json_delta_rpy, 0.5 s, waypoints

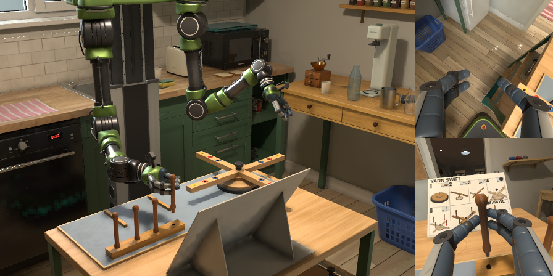R 712 -262 162, 100 1 0, 1 -100 0, 9, tips 0 -14 145, 12 12 147, -12 13 146. L 447 463 203, 45 36 -82, 62 -78 0, 49, tips 0 34 145, 12 -33 147, -12 -32 146. Base. Camera 1964 -978 847, -78 53 -34, 56 83 0

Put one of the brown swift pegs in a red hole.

{"right": {"position": {"x": -40.7, "y": 129.1, "z": 47.2}, "rotation": {"roll": 0.0, "pitch": -0.4, "yaw": 13.8}, "grip": 0.00, "thumb": {"thumb_x": 0.0, "thumb_y": 8.8, "thumb_z": -3.2}, "index": {"index_x": 0.0, "index_y": -6.7, "index_z": -2.4}, "middle": {"middle_x": 0.0, "middle_y": -6.9, "middle_z": -2.7}}, "left": {"position": {"x": 0.4, "y": 0.6, "z": 0.3}, "thumb": {"thumb_x": 0.0, "thumb_y": 0.2, "thumb_z": 0.0}, "index": {"index_x": 0.0, "index_y": 0.1, "index_z": -0.1}, "middle": {"middle_x": 0.0, "middle_y": 0.1, "middle_z": -0.1}}}
